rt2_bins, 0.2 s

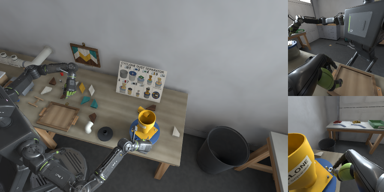R 581 -536 227, 53 29 -80, 45 -89 -3, 0, tips 16 40 124, 17 53 125, 6 45 63, -10 43 56, -22 42 51. L 382 148 212, -56 9 -82, 29 95 -9, 22, tips 15 -21 124, 15 -73 125, 6 -43 74, -10 -40 66, -21 -40 59. Base. Camera 190 -790 1314, 46 39 -80, 71 -70 7

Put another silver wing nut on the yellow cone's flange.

0 136 128 122 128 128 128 255 128 128 128 128 128 128 128 128 128 128 128 128 128 128 128 128 128 128 128 128 128 196 128 128 128 128 128 128 128 128 128 128 128 128 128 128 128 128 128 128
